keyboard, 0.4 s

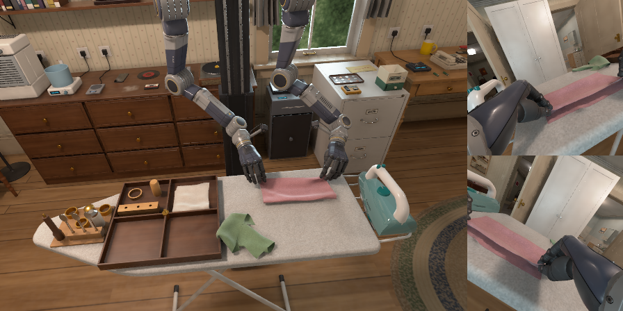R 71 741 749, 28 84 -46, 15 -51 -84, 0, tips 16 42 124, 23 50 126, 4 46 125, -13 48 121, -28 49 109. L 304 744 761, -40 78 -48, 2 53 85, 0, tips 14 -43 125, 23 -50 126, 4 -52 126, -13 -47 121, -27 -49 110. Base. Camera 1649, -3 64 77, 100 5 0

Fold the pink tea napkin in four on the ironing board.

R> z23 thumb -2 -30 6 index 1 29 4 middle -1 22 1 ring 0 16 0 little 0 16 0 L> z23 thumb -1 37 5 index 0 -27 3 middle 1 -19 2 ring 0 -15 0 little 0 -15 0
